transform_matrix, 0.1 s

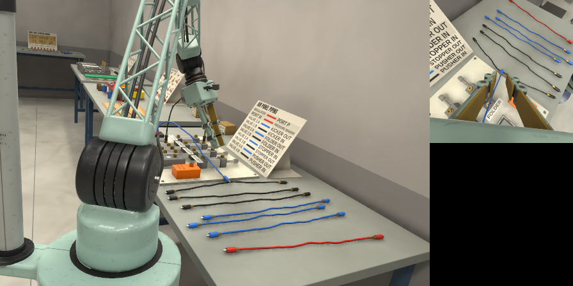R 672 -199 156, -25 -45 -86, -85 52 -3, 30. Base. Camera -617 -176 534, 96 -1 -29, 3 -99 13
matrix: -0.457 -0.854 -0.249 0.672 -0.726 0.520 -0.451 -0.199 0.514 -0.025 -0.857 0.156; gripper: 0.030
base: 0.000 0.000 0.000

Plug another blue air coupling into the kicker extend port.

matrix: -0.538 -0.790 -0.293 0.653 -0.681 0.613 -0.401 -0.234 0.496 -0.016 -0.868 0.127
